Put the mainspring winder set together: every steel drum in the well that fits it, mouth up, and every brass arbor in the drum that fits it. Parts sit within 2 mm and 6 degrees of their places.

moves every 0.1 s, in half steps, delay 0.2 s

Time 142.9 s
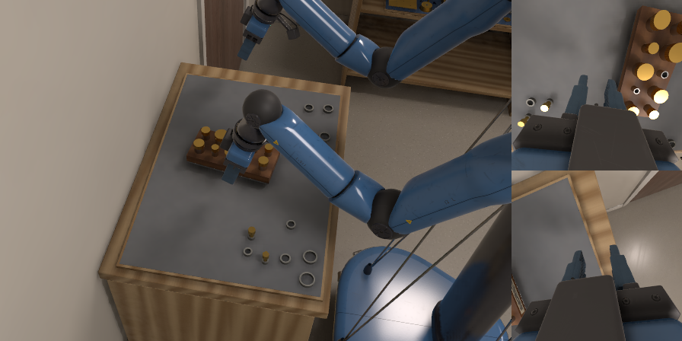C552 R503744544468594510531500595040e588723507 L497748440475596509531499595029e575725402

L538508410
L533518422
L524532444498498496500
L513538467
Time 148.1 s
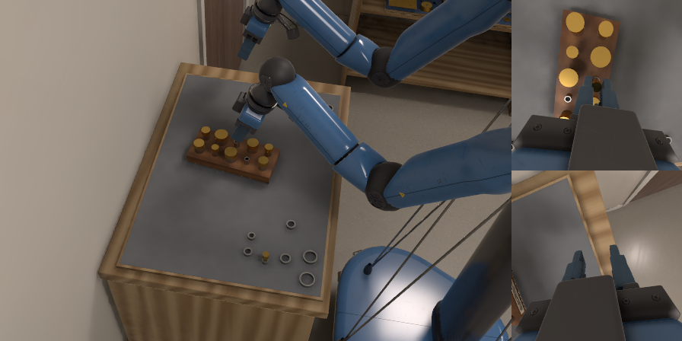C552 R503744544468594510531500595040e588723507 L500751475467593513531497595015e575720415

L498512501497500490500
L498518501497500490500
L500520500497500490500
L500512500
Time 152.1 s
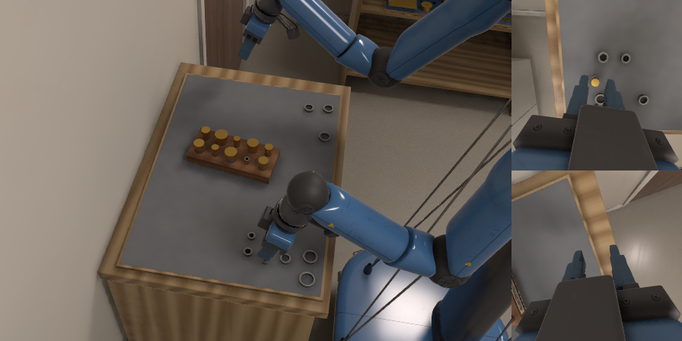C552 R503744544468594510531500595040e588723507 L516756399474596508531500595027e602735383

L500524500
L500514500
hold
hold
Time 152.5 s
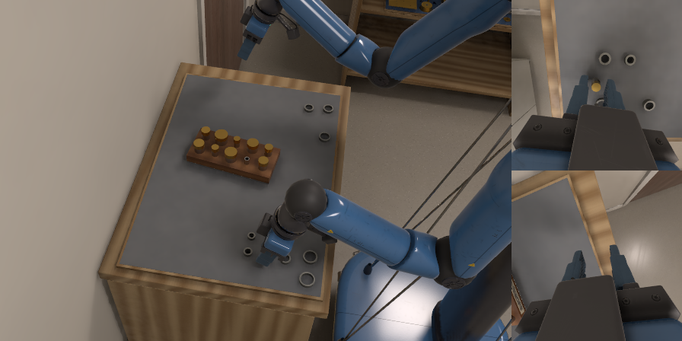C552 R503744544468594510531500595040e588723507 L515761399474596508531500595027e604735382

L502500499500500500481
hold
L500498500
hold
hold
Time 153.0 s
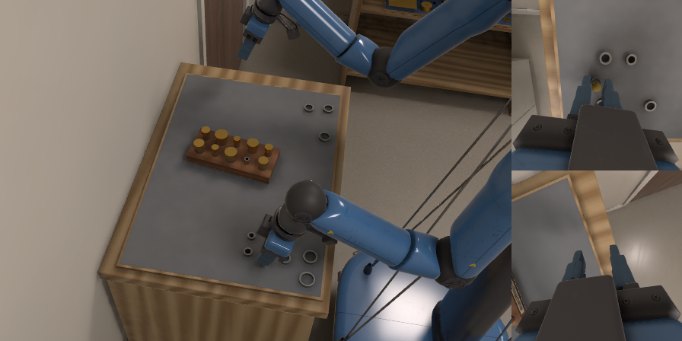C552 R503744544468594510531500595040e588723507 L516762399474596508531500595014e604735382

hold
L501496502
L501476502
L498454505
L494438525501500502500
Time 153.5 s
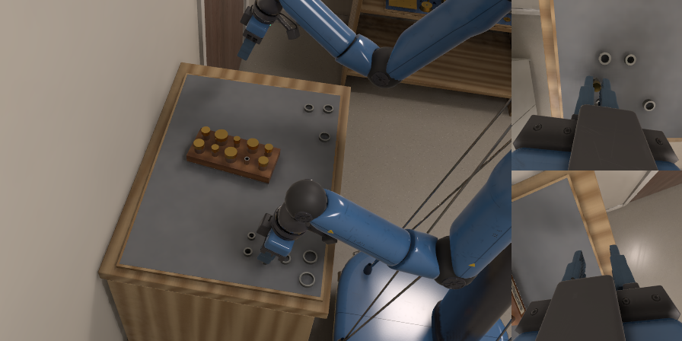C552 R503744544468594510531500595040e588723507 L516761399474596508531500595013e604735382

L492432548
L489448572502500504500
L483472593502500504500
L483488602502500504500
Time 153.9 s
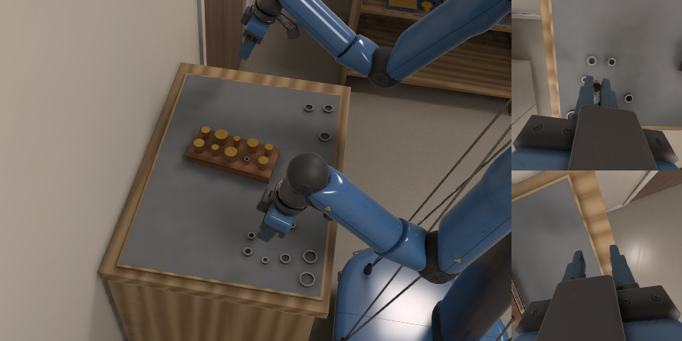C552 R503744544468594510531500595040e588723507 L514747407472596508531501595013e597734385

L482494605503500505500
L481498603504500507500
L483500602504500507500
L483500602503502505500
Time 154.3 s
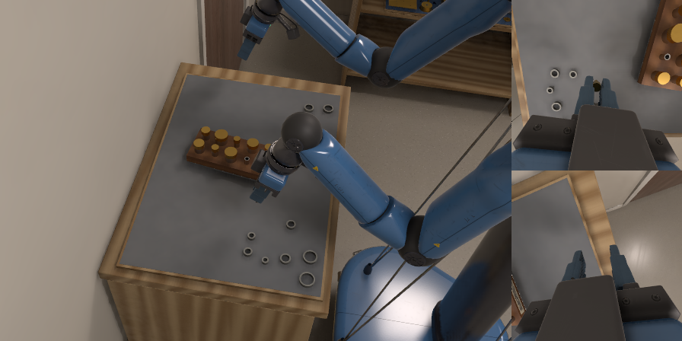C552 R503744544468594510531500595040e588723507 L510745432468594509530501595013e588732394

L483500602503502505500
L485504592503500505500
L488510575503500505500
L492518551503500505500
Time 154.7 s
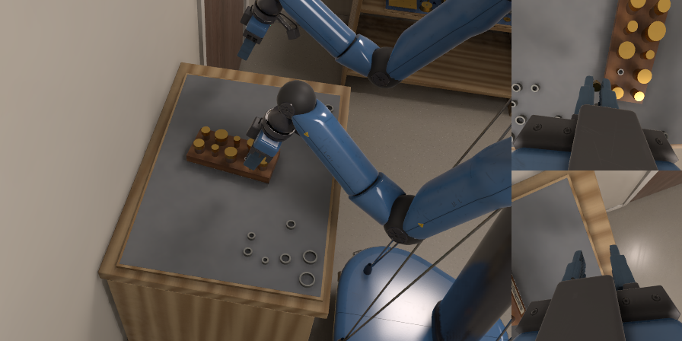C552 R503744544468594510531500595040e588723507 L507745454465593511531501595013e583728404

L494524529
L497518513
L499506503501500502500
hold
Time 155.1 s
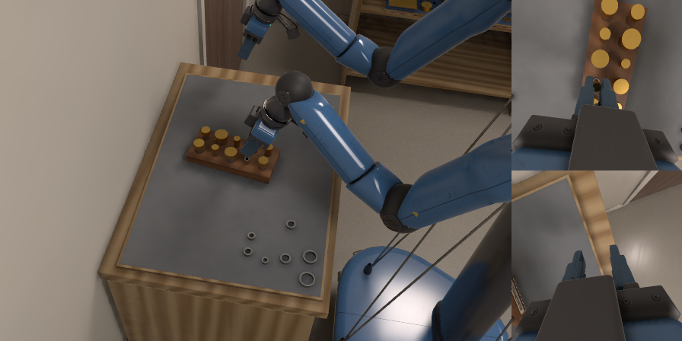C552 R503744544468594510531500595040e588723507 L505749462463592512531500595013e583727407

hold
hold
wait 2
L502504499
L504510498498500501500
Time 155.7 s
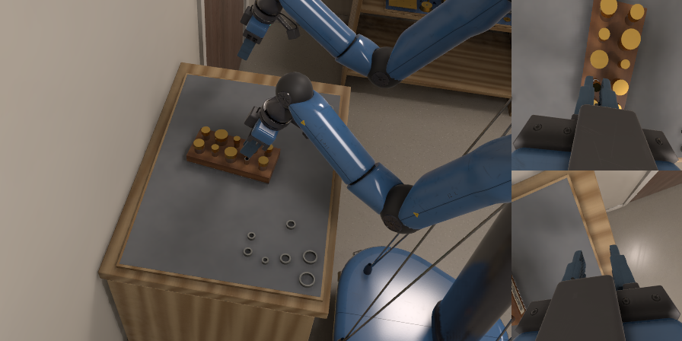C552 R503744544468594510531500595040e588723507 L505750462462592512531500595013e583727407

L506508499
L504502500
L500502500500500496500
L496504500497500490500
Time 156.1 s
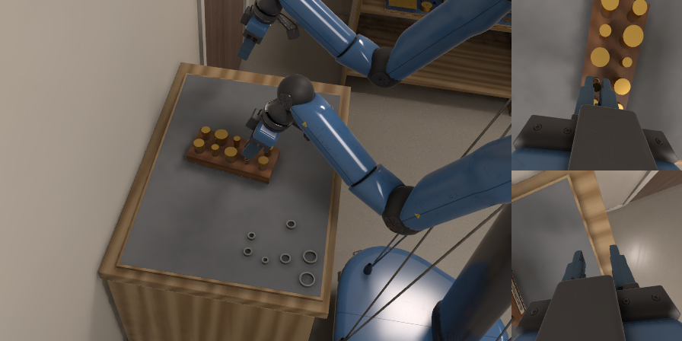C552 R503744544468594510531500595040e588723507 L506751462462592511531501595013e584727406

L496508500497500488500
L498512501497500488500
L500518500497500488500
L500520500497500490500
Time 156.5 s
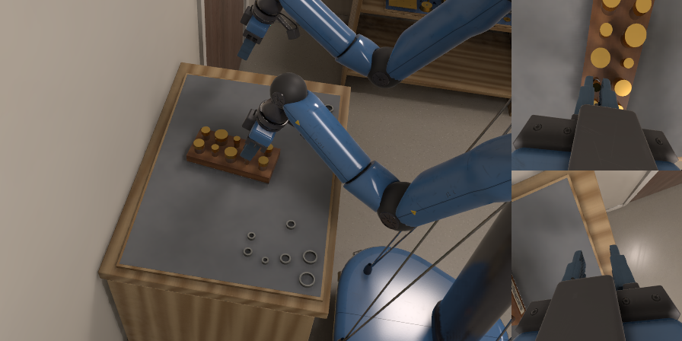C552 R503744544468594510531500595040e588723507 L505753462468594509531501595013e581726408

L500514500
L502504499499500498500
hold
hold
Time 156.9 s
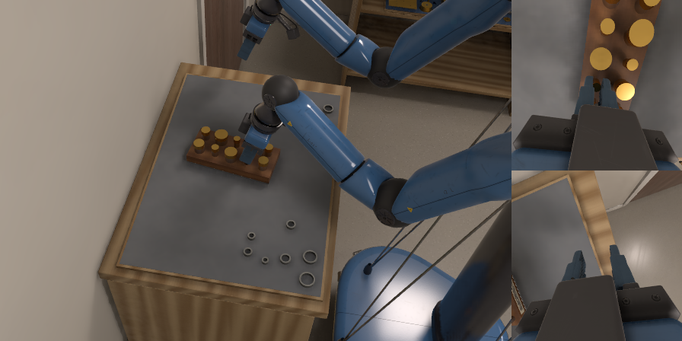C552 R503744544468594510531500595040e588723507 L505756462473596508531501595013e579725409

hold
L502500499500500500514
L502500499500500500506
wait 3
L500498500
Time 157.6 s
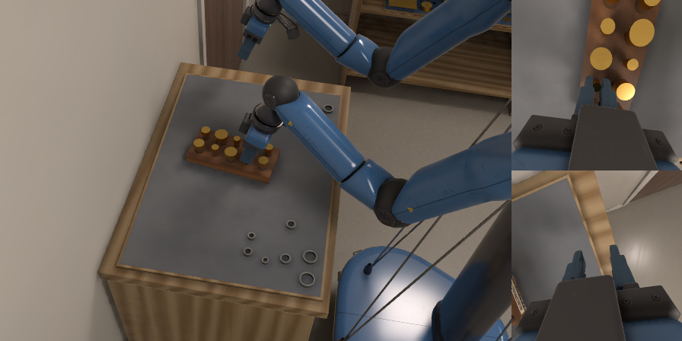C552 R503744544468594510531500595040e588723507 L505756462473596507531501595019e579725409

L500484500
L499462498
L504450480501498502500
L511452450503494505500
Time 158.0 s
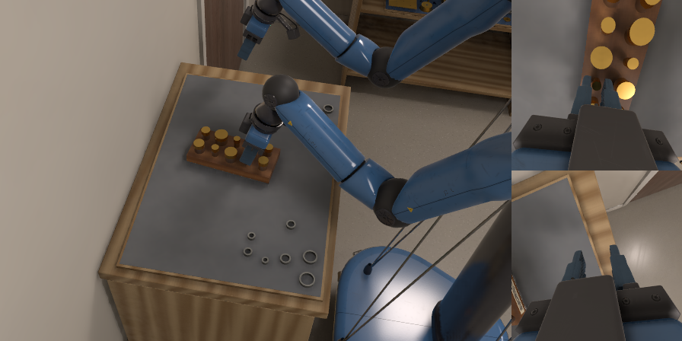C552 R503744544468594510531500595040e588723507 L506755462474596507531501595019e579725409

L517462425502492508540
L520470414503490510540
L519474412503488510540
L519476411503488510539
